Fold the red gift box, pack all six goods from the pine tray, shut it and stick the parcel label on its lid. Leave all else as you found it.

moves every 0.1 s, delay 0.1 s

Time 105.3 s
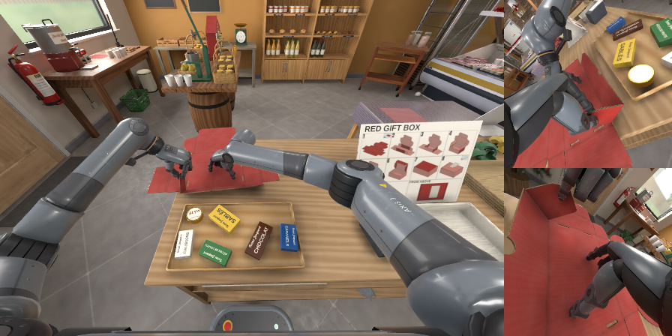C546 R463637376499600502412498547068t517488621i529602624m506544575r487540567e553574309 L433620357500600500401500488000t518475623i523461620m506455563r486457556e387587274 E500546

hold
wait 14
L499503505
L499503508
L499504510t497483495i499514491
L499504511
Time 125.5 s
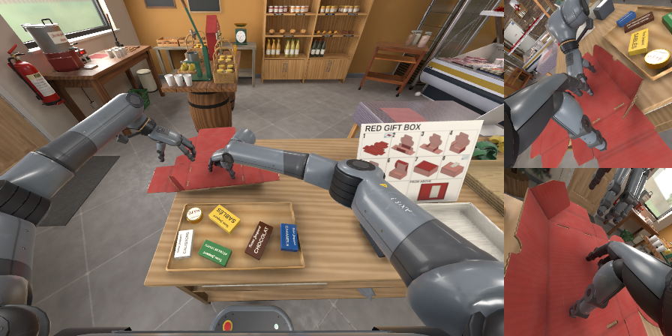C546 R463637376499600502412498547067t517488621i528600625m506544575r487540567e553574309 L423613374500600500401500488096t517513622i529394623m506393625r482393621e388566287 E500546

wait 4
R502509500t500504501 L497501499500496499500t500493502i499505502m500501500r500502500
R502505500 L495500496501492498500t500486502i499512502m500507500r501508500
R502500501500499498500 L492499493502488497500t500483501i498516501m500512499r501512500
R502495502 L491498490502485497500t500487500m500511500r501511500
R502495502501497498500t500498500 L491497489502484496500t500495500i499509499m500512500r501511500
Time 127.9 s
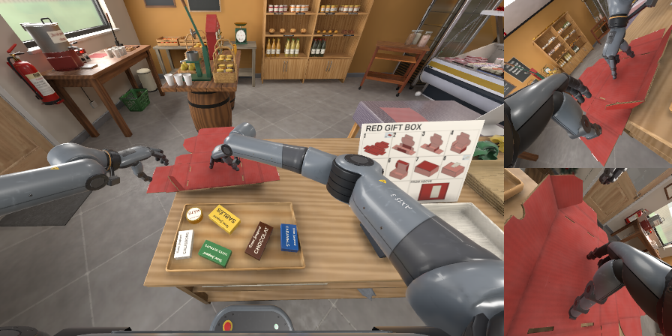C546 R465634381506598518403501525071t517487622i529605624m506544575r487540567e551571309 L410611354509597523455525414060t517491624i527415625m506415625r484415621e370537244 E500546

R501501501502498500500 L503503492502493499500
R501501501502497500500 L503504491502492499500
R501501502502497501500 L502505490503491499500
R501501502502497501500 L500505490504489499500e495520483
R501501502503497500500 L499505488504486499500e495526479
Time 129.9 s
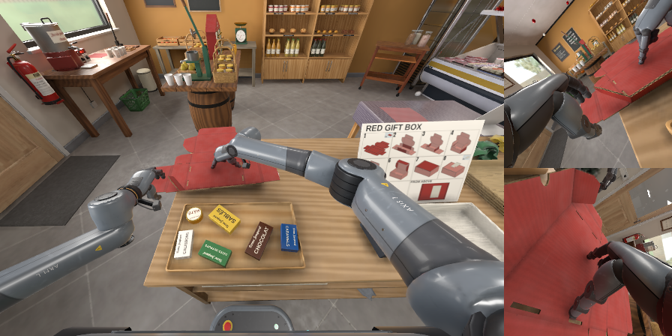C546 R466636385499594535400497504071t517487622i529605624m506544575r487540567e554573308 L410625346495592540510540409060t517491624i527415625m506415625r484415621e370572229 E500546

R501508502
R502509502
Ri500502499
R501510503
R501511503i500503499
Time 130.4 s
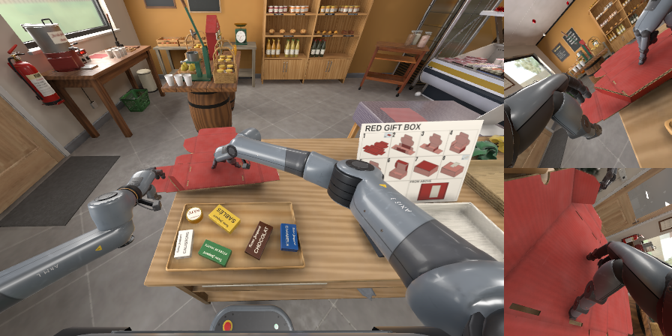C546 R466636386497594535400496504071t517486622i529604624m506544575r487540567e553574309 L410625346495591540510540409060t517491624i527415625m506415625r484415621e370572230 E500546

R502511503500500498500
Rt500502501
R501512503
Ri500502499
hold
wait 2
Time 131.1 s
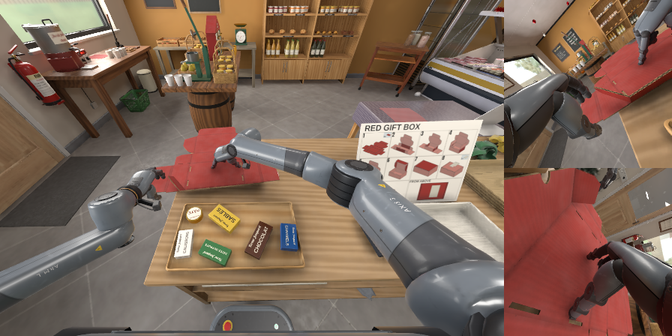C546 R466636386497594535400496504071t517486622i529605624m506544575r487540567e552574309 L410624347495591540510540409060t517491624i527415625m506415625r484415621e370573230 E500546

Ri500503499 L504502503
L509502504
Rt499503501 L513501505
L515502505
L516502505
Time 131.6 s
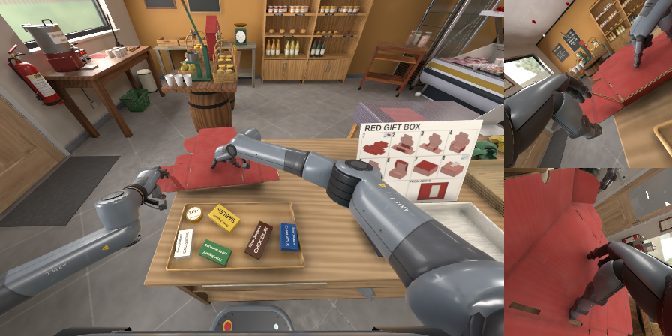C546 R466636386498594535400496504072t517487622i529606623m506544575r487540567e552574309 L416624347495591540510540409060t517491624i527415625m506415625r484415621e371576233 E500546

L516502505
L515502504e503508509
Rt500503501 L515502504e503507508
Ri500499500 L515502503e504509508
L516502503e505511507
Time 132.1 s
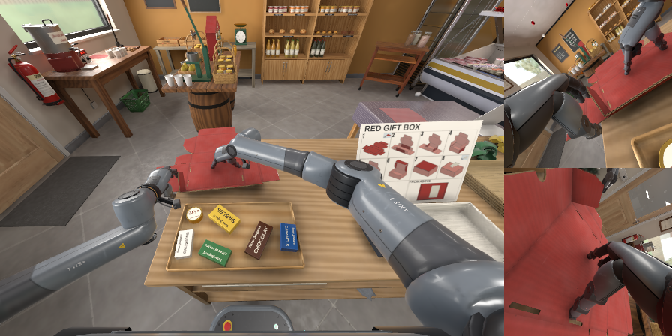C546 R466637386498594535400496504072t517487622i529607623m506544575r487540567e552574309 L424625348495591540510541409060t517491624i527415625m506415625r484415621e372581237 E500546

L516502503e505512508
L516502503e505511508
L516502502e505510508
Rt499504501 L514501502
Rt499505501 L510502502
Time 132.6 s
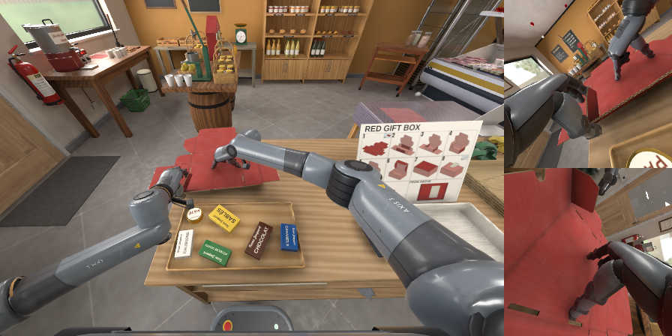C546 R466637386497594535400496504072t517486621i529605624m506544575r487540567e552574309 L433625348494591540511540409060t517491624i527415625m506415625r484415621e376587241 E500546

R502513503 L507502502
Rt500506502 L504503502
Ri500501499
Ri500501499
Ri500502499
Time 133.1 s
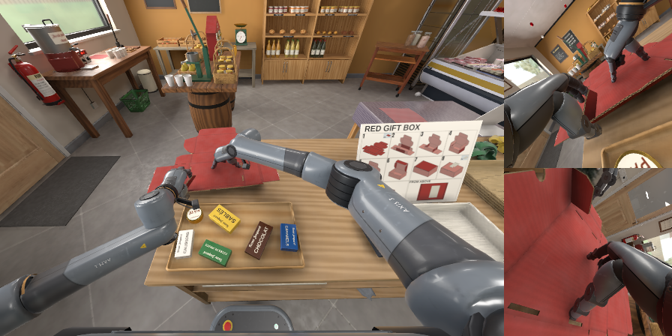C546 R466637386497594535400496504072t516486621i529605624m506544575r487540567e551574309 L435625348495591540510540409060t517491624i527415625m506415625r484415621e377590243 E500546

Ri500502498
Rt501506502
Rt501506502i500503498
Rt501506502i500503498
Rt501506502i500503498
R501512502i500504498
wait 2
Lt500495500m500505500r500505500
Ri500504498
Lm500505500r500505500
Lt500496500m500505500r500505500
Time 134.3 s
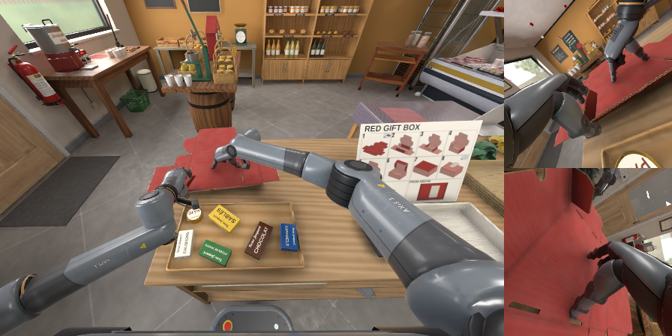C546 R466637386498593535400496504071t517487622i529607623m506544575r487540567e552574309 L435625348495591540510540409055t517488624i527415625m506418625r484418621e377590243 E500546

Lt500496500m500505500r500505500
Ri500504498 Lm500505500r500505500
Lt500501500m500505500r501506500
Rt502505502 Lm500505500r501506500
Ri501504497 Lm500505500r501506500
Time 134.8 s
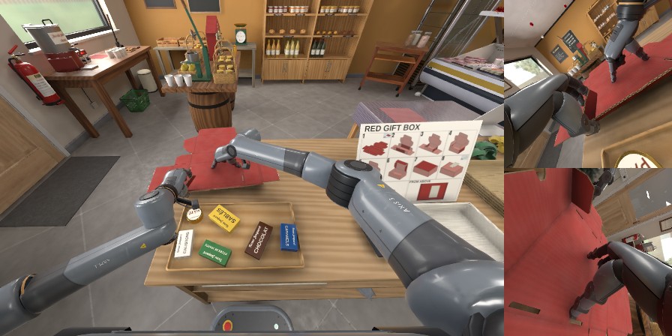C546 R466637386498593535400496504071t517488622i529607623m506544575r487540567e551574309 L435625348495591540510540409048t517485624i527415625m506426625r485427621e377590243 E500546

Lm500505500r501506500
Lm500505500r501506500
Lm500505500r501506499
Rt501504501 Lm500505500r501506499
Lm500505500r501506500
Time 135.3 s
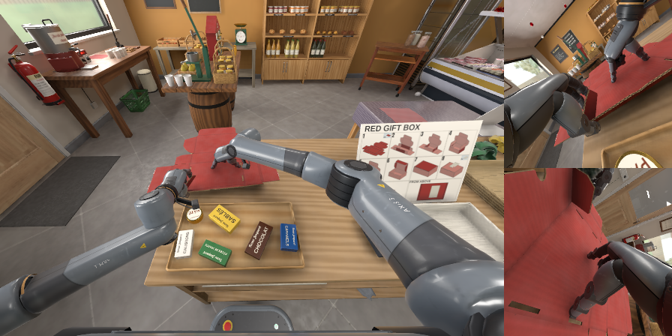C546 R466637386498593535400497504071t517488622i529607623m506544575r487540567e551574309 L435625348495591540510540409045t517486624i527415625m506433625r486435621e377590243 E500546

Ri501505497 Lm500505500
Lm500505500r500505500
Lm500505500r501506500
Rt502505502 Lm500505500
Lm500505500r500505500
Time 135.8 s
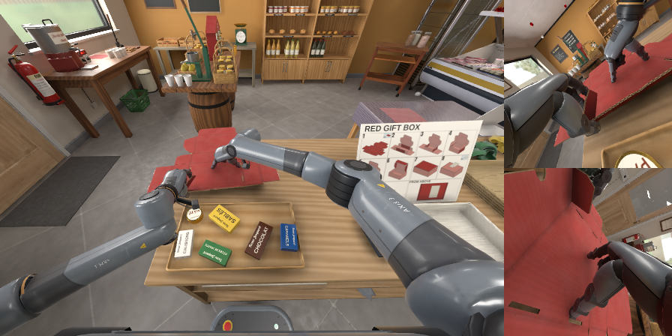C546 R466637386498593535400497504072t517487622i529607623m506544575r487540567e551574309 L435625348495591540510540409042t517486624i527415625m506441625r487444621e377590243 E500546

Lm500506500
Lt500495500i500502500m500501499r499490500
Lt501486498i500506500m500502498r499487500
Lt501484498i499507500m500502498
Lt501489498m500504498
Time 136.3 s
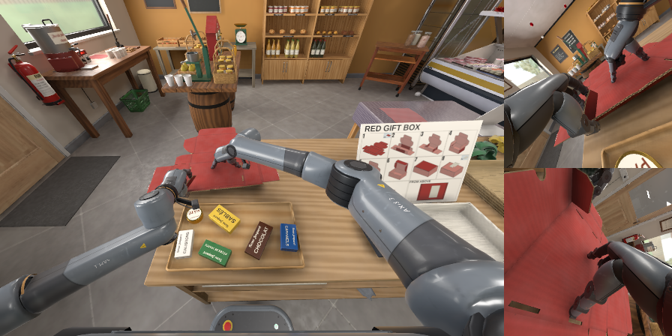C546 R466637386498593535400497504071t517488622i529607623m506544575r487540567e551574309 L435625348495591540510540409036t517483624i527417625m506444625r486440621e377590243 E500546

Rt502504501 Lt500491499i500506499m500508497r500502500
Li500505499m500509497r500504500
Lm500508498r500504500
Lt500493499i500503500m500507498r500504500
Ri501504498 Lt501492499i500503500
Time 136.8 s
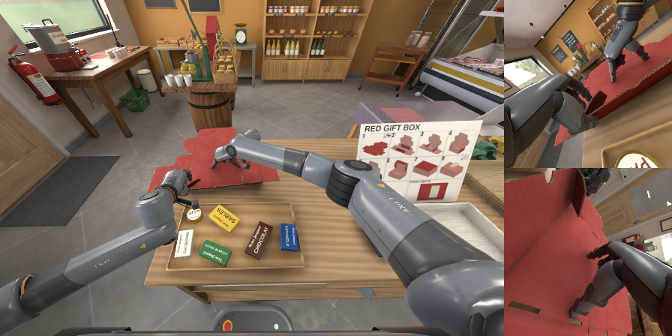C546 R466637386498593536400497504072t517487622i529607623m506544575r487540567e551574309 L435625348495591540510540409020t517474623i526426624m506449624r486439621e377590243 E500546

Rt502504502 Li500503500m500506498r500503500
Lt501491498i500503500m500506498r500503500
L499502503m500507498
R501513502 Li500502500r500502500
Lt501492499r500502500
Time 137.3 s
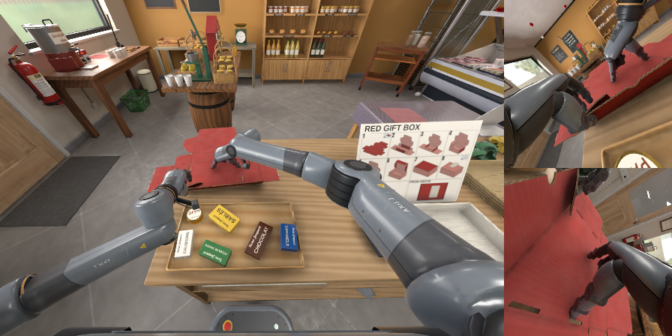C546 R466637386498593536400497504072t517487622i529607623m506544575r487540567e551574309 L435625348495591540510540409013t517471623i526430624m506452624r487443621e377589243 E500546

L499502503t501492499i500501500
Lt501491499i500502500r500502500
Lt501490498i500503500
Lt502488497i500504500m500506497
Lt502486496i500504499m500507496
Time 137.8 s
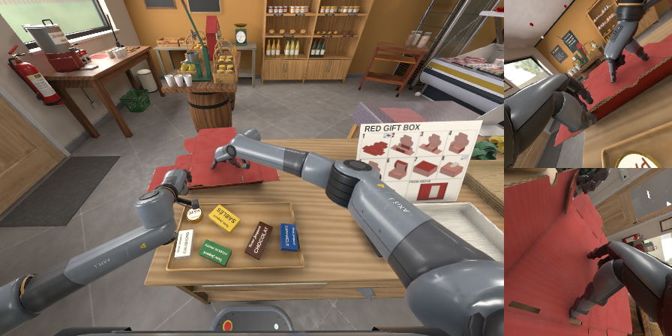C546 R466637387498593536400497504072t517487622i529607623m506544575r487540567e551574309 L435625348495591540510540409010t517469623i525433624m506453625r487446621e377589243 E500546

Lt502484495i500504499m500508495
Lt502482494i500504498m500510494
Lt503480493i500504499
Lt503481493i500503499m500512493
Lt503480493i500504499r500502500
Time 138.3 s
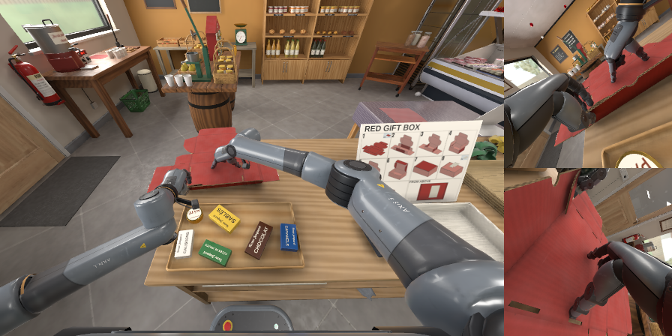C546 R466637387498593536400497504072t517487622i529607623m506544575r487540567e551574309 L435625348495591540510541409005t517467622i525439622m506451625r487446621e377589243 E500546

Lr500503500
hold
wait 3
Rt502504501
hold
hold
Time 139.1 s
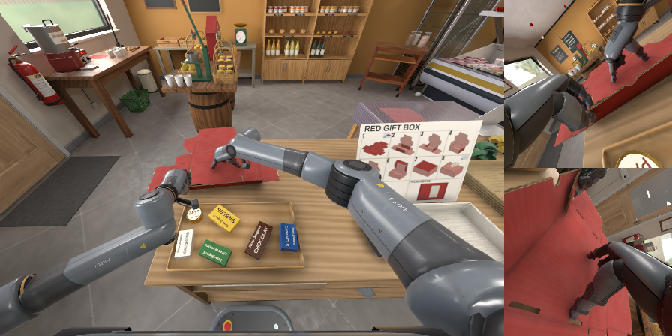C546 R466637387498593536400497504072t517487622i529607623m506544575r487540567e551574309 L435625348495591540510541409003t517466622i525443621m506451625r487449621e377589243 E500546

Rt502504501
Rt502505501i500503498
Rt502506501i500503498
Li500501500m500514492r500501500
hold
hold
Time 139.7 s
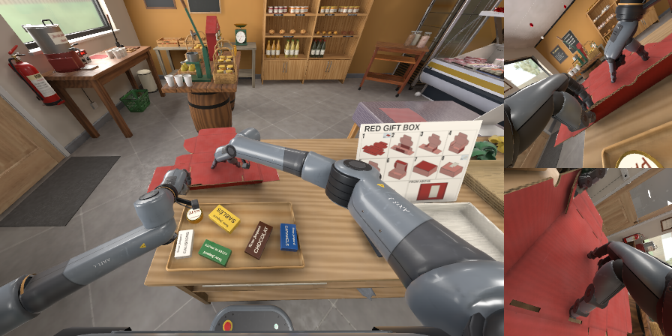C546 R466637387499593536400497504072t517487621i529608622m506544575r487540567e551574309 L435625348495591540510541409002t517466622i524444621m506451625r487450621e377589243 E500546

Rt502504501
Ri500502499
Ri500501499
hold
hold
Rt503505501
hold
hold
Ri500501499
Ri500501499
Ri500501499 Lm500515491
Ri500501499
hold
hold
hold
Ri500500499
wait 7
L499501505497500499500
L499500507495500499500
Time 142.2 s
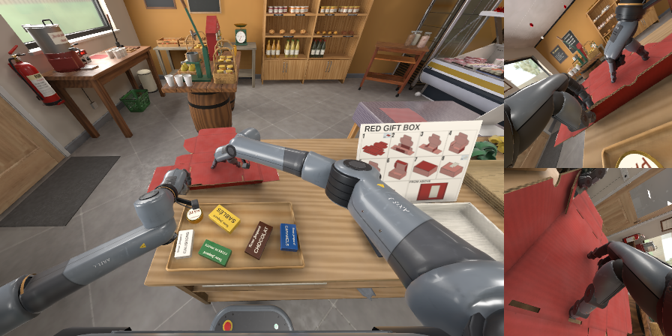C546 R466637387499593536400497504072t517487621i529608623m506544575r487540567e551574309 L435625348495592540510540409002t517466622i524444621m506451625r487450621e377589243 E500546

L499499509493499499500
L499498509491499499500
L498498510490500499500
Ri500500499 L498499511490500498500
Ri500500499 L498499511490500498500t503481494m500516490
